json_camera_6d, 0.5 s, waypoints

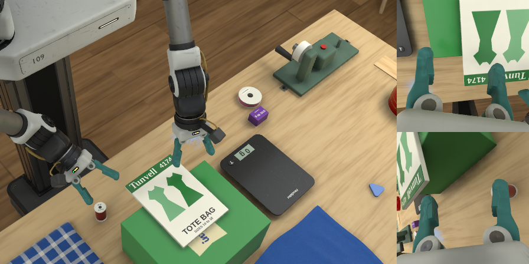R -225 129 1168, 68 67 30, -73 67 13, 72. L -12 53 1140, 5 81 58, -89 30 -34, 72. Camera 1149, 9 -60 -79
{"right": {"position": [-0.225, 0.129, 1.168], "rotation": [0.110, 0.308, -0.945, -0.728, 0.672, 0.134], "gripper": 0.072}, "left": {"position": [-0.012, 0.053, 1.140], "rotation": [0.447, 0.498, -0.743, -0.893, 0.297, -0.338], "gripper": 0.072}}

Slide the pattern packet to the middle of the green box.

{"right": {"position": [-0.248, 0.130, 1.184], "rotation": [0.584, 0.306, -0.752, -0.756, 0.541, -0.367], "gripper": 0.072}, "left": {"position": [-0.040, 0.120, 1.108], "rotation": [0.375, 0.443, -0.814, -0.925, 0.242, -0.294], "gripper": 0.072}}
